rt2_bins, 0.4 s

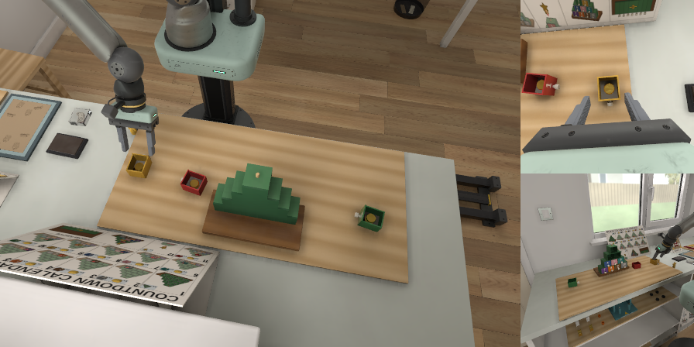R 468 -26 76, 47 1 -88, 2 -100 0, 63. Base. Camera 855 366 819, -45 -7 -89, -18 98 2

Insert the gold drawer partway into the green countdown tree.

0 128 127 124 128 128 128 109 128 128 128
